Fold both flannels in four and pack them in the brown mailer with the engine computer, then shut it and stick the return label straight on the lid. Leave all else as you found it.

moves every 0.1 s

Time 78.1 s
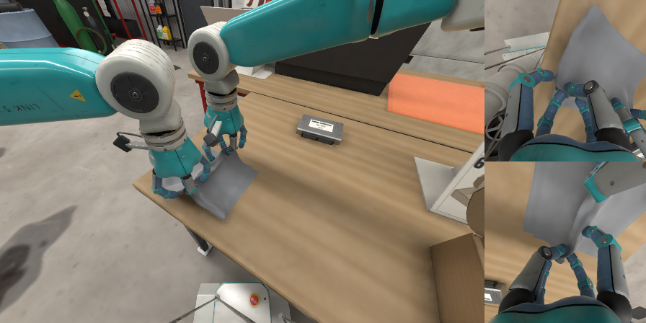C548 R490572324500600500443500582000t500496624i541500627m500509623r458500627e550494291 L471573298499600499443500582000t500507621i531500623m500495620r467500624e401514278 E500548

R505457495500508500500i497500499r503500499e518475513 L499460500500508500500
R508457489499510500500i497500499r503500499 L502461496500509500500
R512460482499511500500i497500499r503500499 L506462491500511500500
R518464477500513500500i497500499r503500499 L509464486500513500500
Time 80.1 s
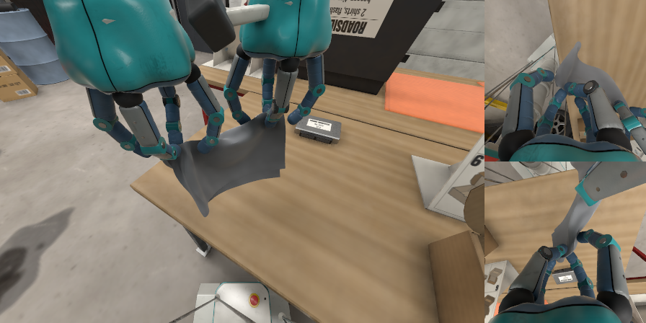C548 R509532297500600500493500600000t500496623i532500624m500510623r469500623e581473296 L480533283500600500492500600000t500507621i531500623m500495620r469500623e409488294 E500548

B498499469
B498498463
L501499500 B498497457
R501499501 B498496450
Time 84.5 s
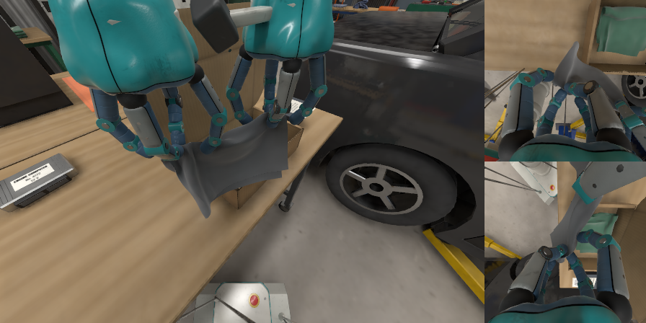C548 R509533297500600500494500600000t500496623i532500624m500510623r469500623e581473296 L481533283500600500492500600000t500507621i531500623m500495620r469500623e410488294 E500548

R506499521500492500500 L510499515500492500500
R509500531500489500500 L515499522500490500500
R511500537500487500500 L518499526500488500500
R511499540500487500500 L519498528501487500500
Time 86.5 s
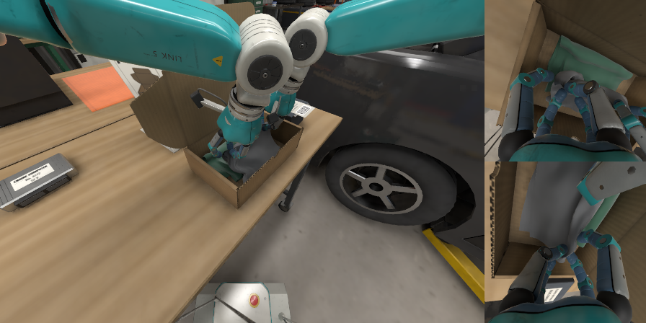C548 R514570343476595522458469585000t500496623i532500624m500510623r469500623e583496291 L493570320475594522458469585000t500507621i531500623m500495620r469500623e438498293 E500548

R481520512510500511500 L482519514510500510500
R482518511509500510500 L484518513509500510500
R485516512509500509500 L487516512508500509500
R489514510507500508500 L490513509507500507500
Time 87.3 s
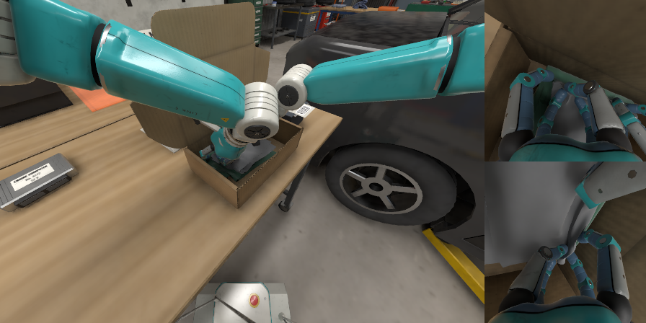C548 R504582352458582539466446577000t500496623i532500624m500510623r469500623e575508286 L483581328458582539467446577000t500507621i531500623m500495619r469500623e444503289 E500548

Re500497501
hold
hold
Lt500503500m500496503
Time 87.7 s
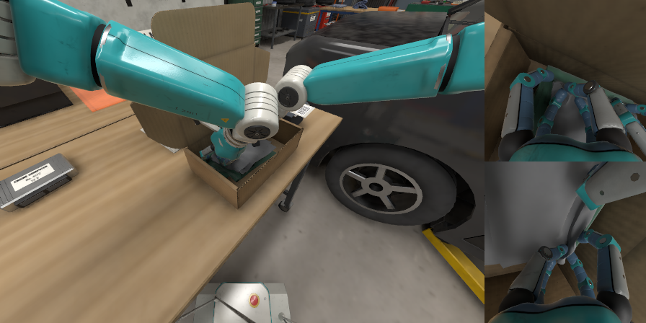C548 R504582351458582539466446577000t500496623i532500624m500510623r469500623e575508286 L483582328458582539467446577000t500507621i531500623m500495619r469500623e444503289 E500548

Lt500506500m500497500
Lm500496500
Lt500508502m500496500
Lt500509502m500496500
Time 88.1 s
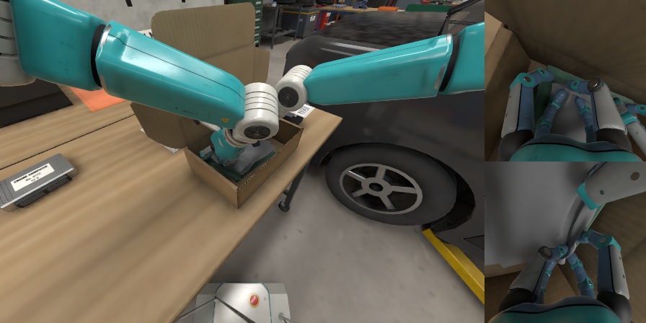C548 R504582351458582539466446577000t500496623i532500624m500510623r469500623e575508286 L483582328458582539467446577008t500514621i531500623m500492620r469500623e444503289 E500548

Lt500509502m500495501
Lm500495501
Lm500494502
Lm500494502
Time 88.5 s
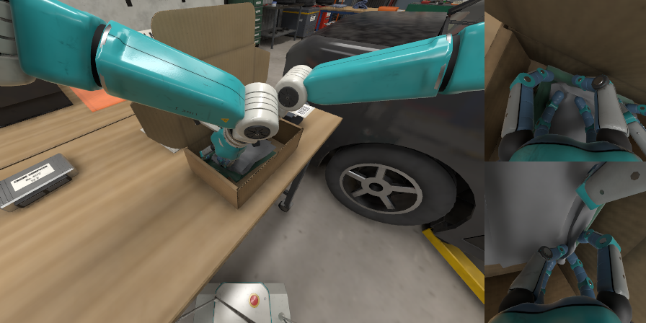C548 R504582351458582539466446577000t500496623i532500624m500510623r469500623e575508286 L483581328458582539467446577022t500522623i531500623m500487621r469500623e444503289 E500548

Lm500494502
Lm500494501
Lm500494501
Rt500510494m500486492 Lm500494501
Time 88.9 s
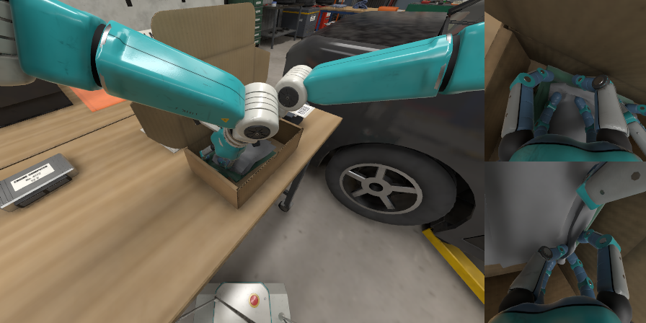C548 R504582351458582539466446577000t500496623i532500624m500510623r469500623e575508286 L483581328458582539467446577027t500523623i531500623m500482622r469500623e444503289 E500548

Rt500496500m500503500
Lm500496501
Rt500496500m500504500
Rt500496500
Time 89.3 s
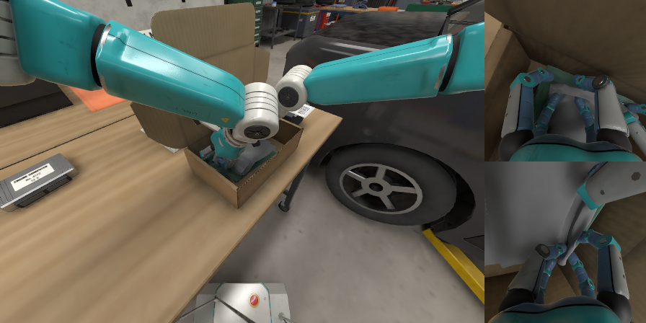C548 R504582351458582539466446577005t500493623i532500624m500512623r469500623e575508286 L483581328458582539467446577030t500523623i531500623m500479622r469500623e444503289 E500548

Rt500496499m500504500
Rt500496499
Rt500496499m500504500
Rt500495500
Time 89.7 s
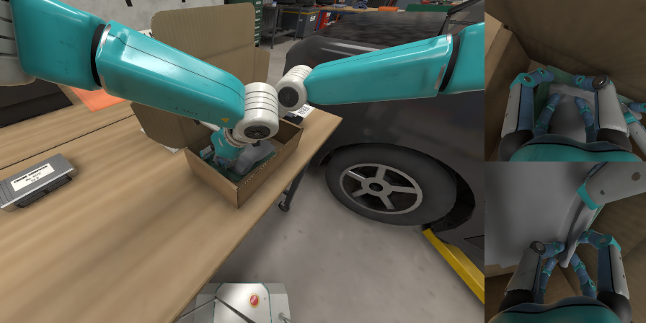C548 R504582351458582539466446577014t500488622i532500624m500516623r469500623e575508286 L483581328458582539467446577030t500523623i531500623m500479622r469500623e444503289 E500548

Rt500494500m500504499
Rt500493501m500504500
Rt500492501m500505500
hold
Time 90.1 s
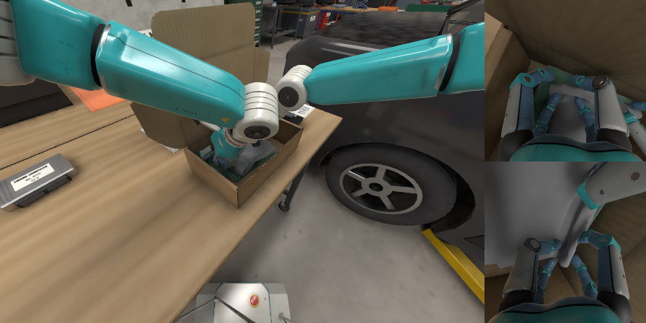C548 R504582351458582539466446577024t500482622i532500624m500520622r469500623e575508286 L483581328458582539467446577030t500523623i531500623m500479622r469500623e444503289 E500548

Rm500506501
Rm500507502
R501492499m500508502 L500492499
R503482498499500499500m500508502 L502481498499500499500
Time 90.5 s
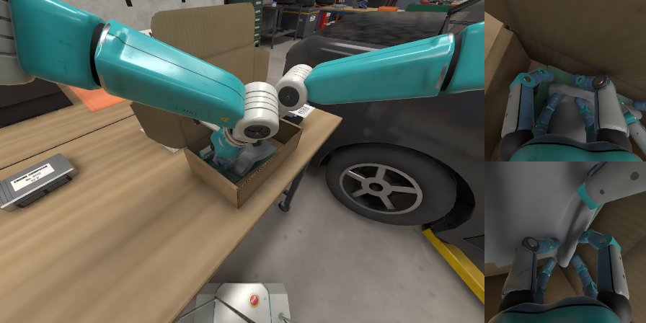C548 R504581351458582539466446577031t500479622i532500624m500523623r469500623e576507287 L483580328458582539467446578031t500523623i531500623m500478622r469500623e444503289 E500548

R507474494497500496500m500507502 L506473494497500496500
R512470489494500493500m500501500 L511470488494500494500
R514465485492500491500m500497499 L512466481492500491500
R514461481490500489500m500495498 L511461475490500489500
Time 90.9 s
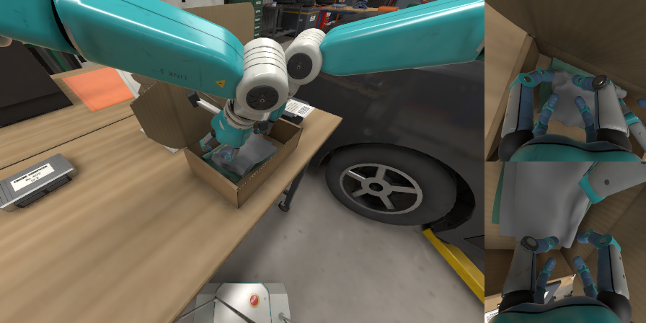C548 R509569347466588532462456581037t500477623i532500624m500528624r469500623e583499290 L487568323466588532462456582032t500523623i531500623m500477623r469500623e438497293 E500548

R513458479489500488500m500496499e509466511 L508457472489500488500
R512456479488500487500e505464510 L505455471489500488500
R511460481489500488500e499469509 L504460475490499489500
R508468485491500491500m500499500 L504469481491500491500
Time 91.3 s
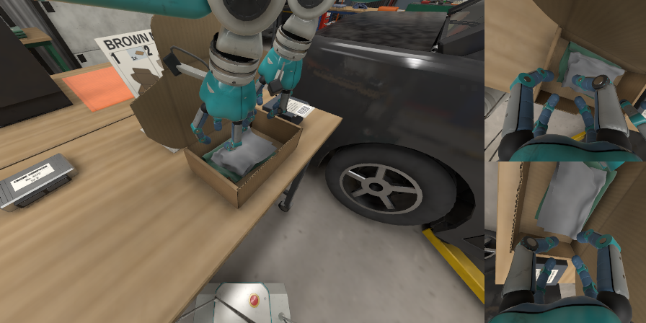C548 R514553339480596519457475586033t500477623i532500624m500524623r469500623e586485294 L490552312481596519457474587032t500523623i531500623m500477623r469500623e428491296 E500548

R505481490494500494500 L503481489494500494500
R502491495
hold
hold
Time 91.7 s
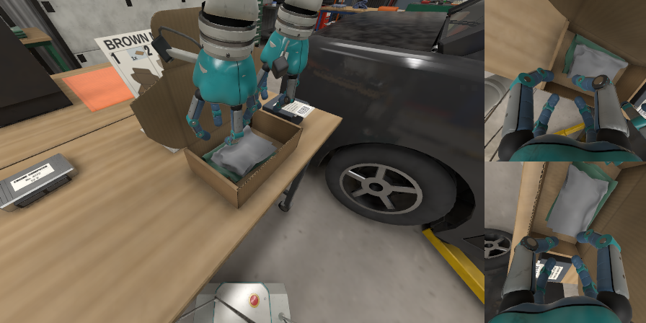C548 R516547336487599512455484588032t500477623i532500624m500523623r469500623e585481295 L491546308487599512455484588032t500523623i531500623m500477623r469500623e426490296 E500548

R501498499 L499498498500501500500
R510495497500497499500 L494498492500505500500
R522492495499493498500 L488498486499509501500
R534489494498490497500 L482497481499514501500
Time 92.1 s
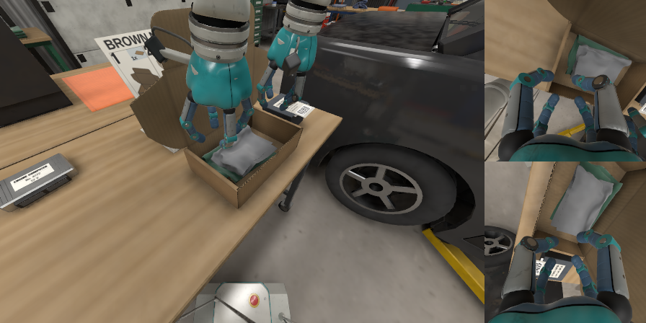C548 R519546335488599511452485586032t500477623i532500624m500523623r469500623e589480294 L489546306488599512460484590032t500523623i531500623m500477623r469500623e423489296 E500548

R542487495498488496500 L479496478499517501500
R545487494498486496500 L475496476498518501500
R545488493498486496500 L474495475498518501500
R545489493498486496500e528486488 L474495475498519501500
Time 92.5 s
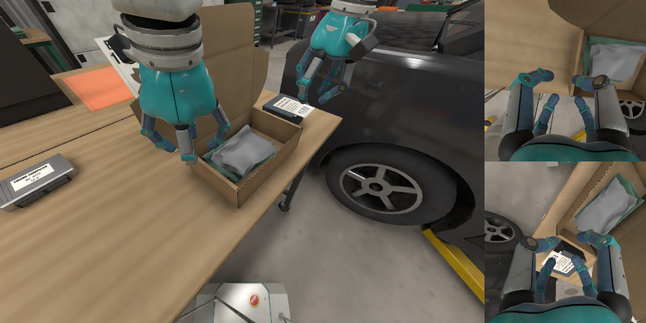C548 R540541332492600506434491575032t500477623i532500624m500523623r469500623e603475289 L478545296490599513487486598032t500523623i531500623m500477623r469500623e411488295 E500548

R544489493498486496500 L475495476499519501500
R543489493498487496500 L476495477499518501500
R543490493498487496500 L476495478498518501500
R535491494498489496500 L475497481498518501500
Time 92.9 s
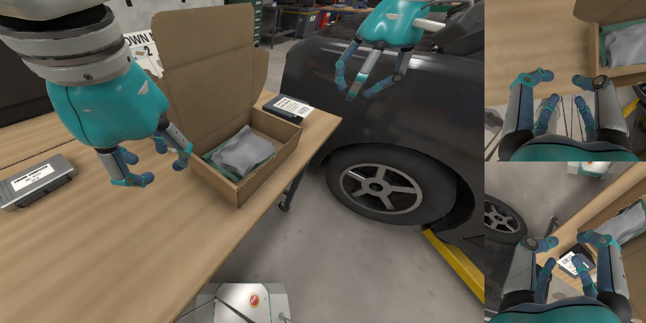C548 R559537329497600502420497560032t500477623i532500624m500523623r469500623e615470282 L467543286493599514516488598032t500523623i531500623m500477623r469500623e400485292 E500548

R524492496498493497500 L474499485498518501500
R511494498499496499500 L472501489498518501500
R503497500500499500500 L472502493499519501500
L472502496499519501500
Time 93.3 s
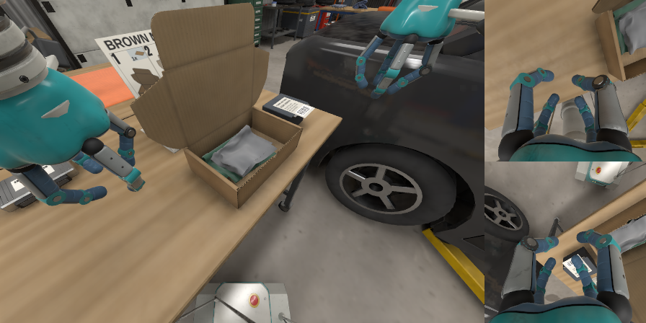C548 R565535328500600500416500554032t500477623i532500624m500523623r469500623e618469280 L455544282495599513542490590032t500523623i531500623m500477623r469500623e387482286 E500548

R500498499 L471501498498518501500
L470502501498518501500
L470502504499518501500
L470503507499518501500
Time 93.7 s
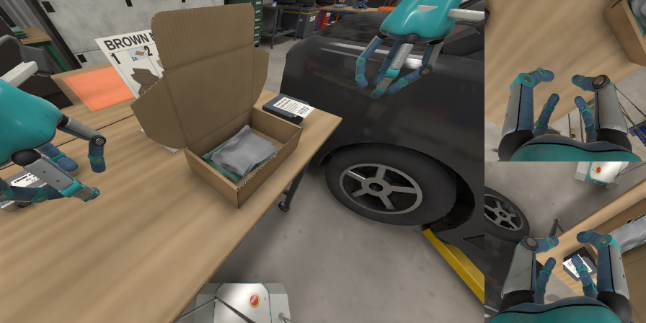C548 R565535328500600500416500554032t500477623i532500624m500523623r469500623e618469280 L443546282497599512565493575032t500523623i531500623m500477623r469500623e374476277 E500548

L470505508499519501500
L470506510498519501500
L470506512498518501500e483483479
L470505512499518501500e486484480
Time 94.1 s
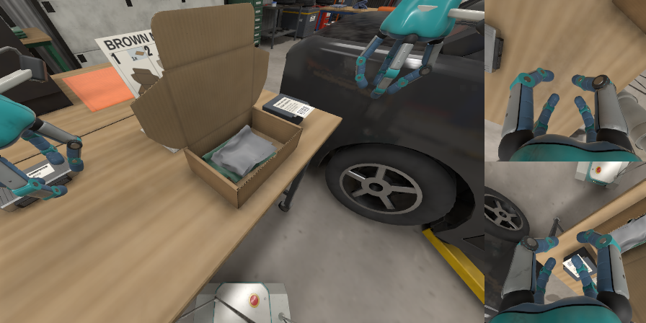C548 R565535328500600500416500554032t500477623i532500624m500523623r469500623e618469280 L430549287499599510584496555032t500523623i531500623m500477623r469500623e365469266 E500548

L469505513499519501500e487486480
L467506513499519501500
L467506512499519501500
L469506510499519501500
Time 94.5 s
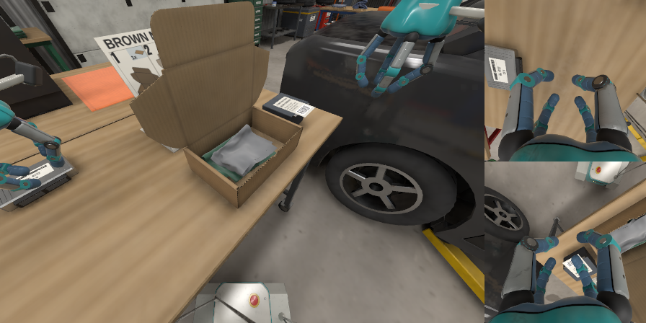C548 R565535328500600500416500554032t500477623i532500624m500523623r469500623e618468280 L416552293500600508596497529032t500523623i531500623m500477623r469500623e360463258 E500548

L470506509498519501500
L470505510498519501500
L470504510499518501500
L470505509499518501500
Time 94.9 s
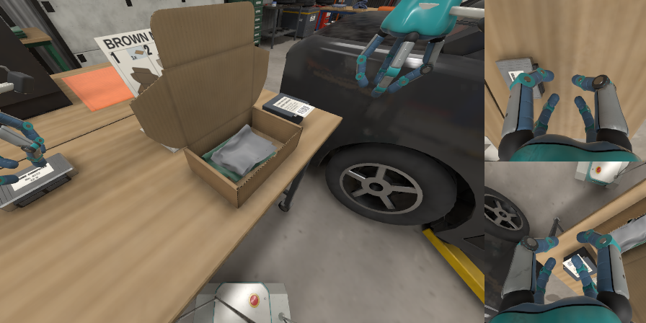C548 R565535328500600500416500554032t500477623i532500624m500523623r469500623e618468280 L402555298501600506600499502032t500523623i531500623m500477623r469500623e357462253 E500548

L469506510499519501500
L469506511499519500500
L469505511498519501500
L469506511499519501500
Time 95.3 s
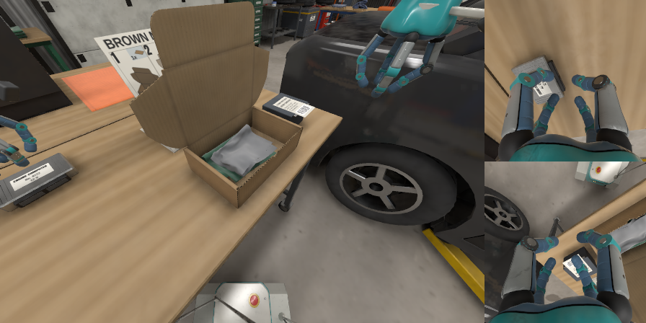C548 R565535328500600500416500554032t500477623i532500624m500523623r469500623e618468280 L389558303501600503597500474032t500523623i531500623m500477623r469500623e357462252 E500548

L470507512499519501500e502501505
L470507512499518501500
L471506512499518501500
L475505509499515501500
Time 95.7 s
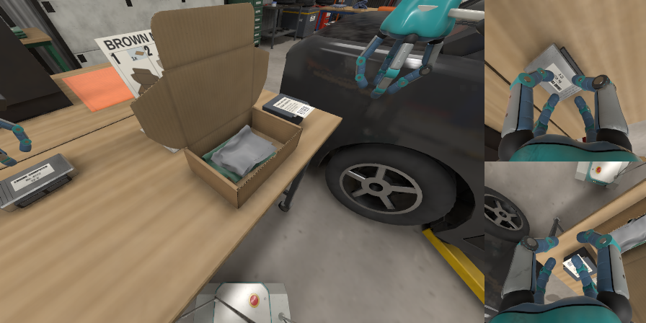C548 R565535328500600500416500554032t500477623i532500624m500523623r469500623e618469280 L376562308501600501586500449032t500523623i531500623m500477623r469500623e357464254 E500548

L482502507499511501500
L490500504500507501500
hold
L500498500500500500500
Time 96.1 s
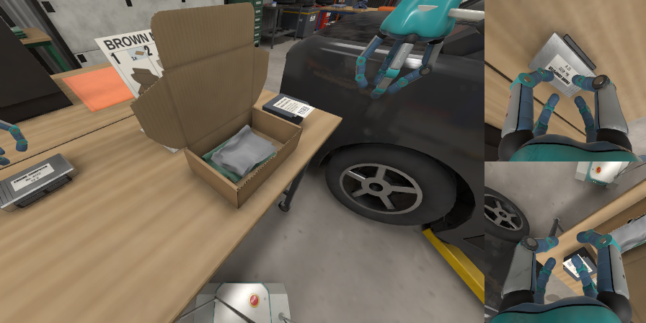C548 R565535328500600500416500554032t500477623i532500624m500523623r469500623e618469280 L371563311500600500580500439032t500523623i531500623m500477623r469500623e358465255 E500548

L500498499
hold
L500498499
hold
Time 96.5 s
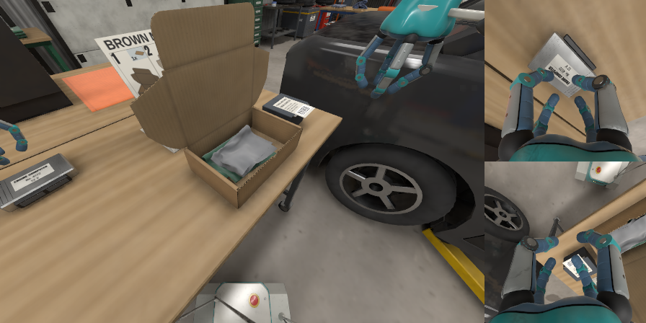C548 R565535328500600500416500554032t500477623i532500624m500523623r469500623e618469280 L371563311500600500580500440032t500523623i531500623m500477623r469500623e358465255 E500548

Lt500509500i508500501m500495500r492500501
Lt500513502m500492502
Lt500513502i508500501m500492502r492500501
Lt500513502i508500501m500492502r492500501
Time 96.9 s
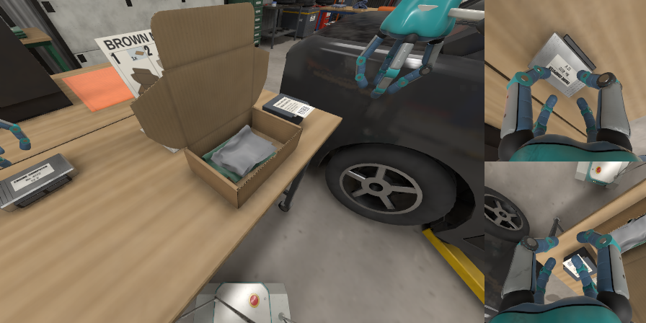C548 R565535328500600500416500554032t500477623i532500624m500523623r469500623e618469280 L371563311500600500580500440050t500534625i538500624m500471624r462500624e358465255 E500548

Lt500513500i508500500m500492501r492500500
Lt500513500i508500500m500492501r492500500
Lt500513499i509500500m500492501r491500500
Lt500513499i509500500m500491501r491500500
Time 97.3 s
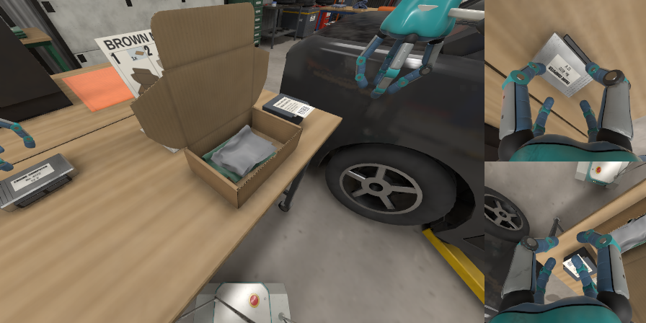C548 R565535328500600500416500554032t500477623i532500624m500523623r469500623e618469280 L371563311500600500580500440074t500549625i547500625m500462626r453500625e358465255 E500548

Lt500513498i509500499m500491500r491500499
Lt500511498i509500499m500491500r491500499
Lt500508499i509500499m500491500r491500499
Lt500506499i509500498m500491499r491500499
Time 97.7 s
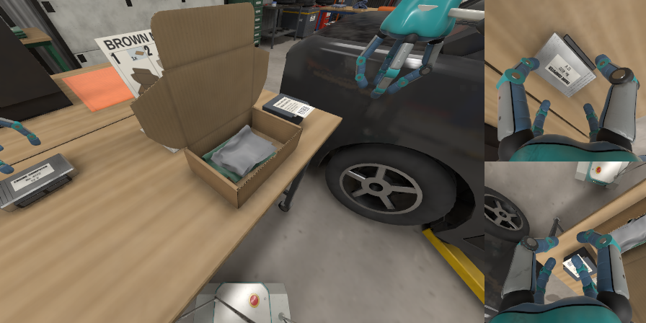C548 R565535328500600500416500554032t500477623i532500624m500523623r469500623e618469280 L371563311500600500580500440098t500564623i558500624m500452626r443500624e358465255 E500548

Lt500505499i509500498m500491499r491500498
Lt500500501i503500500m500491499r498500500
Lt500504500i508500498m500491499r492500498
Lt500504499i508500497m500491498r492500497
